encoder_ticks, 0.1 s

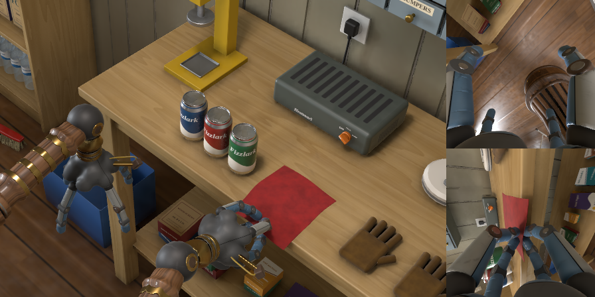R joints 100 54 -106 114 19 -32 -99, 718 -497 890, 91 1 -42, -31 70 -65, 12, tips 0 -15 179, 17 0 179, 0 16 179, -17 0 180. L joints -83 49 83 93 -49 -97 85, 580 -92 745, 0 0 -100, 0 -100 0, 195, tips 0 110 179, 110 0 179, 0 -110 179, -110 0 179. Torso joints 314. Camera -126 -1095 2199, 53 45 -72, 67 -74 4
3185,2667,843,3350,2264,1680,918,12,0,-15,179,17,0,179,0,16,179,-17,0,180,1106,2610,2994,3106,1487,943,3015,195,0,110,179,110,0,179,0,-110,179,-110,0,179,314

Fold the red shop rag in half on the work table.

3185,2667,843,3350,2264,1680,918,7,0,-13,179,14,0,178,0,13,178,-14,0,178,1106,2610,2994,3106,1487,943,3015,195,0,110,179,110,0,179,0,-110,179,-110,0,179,314
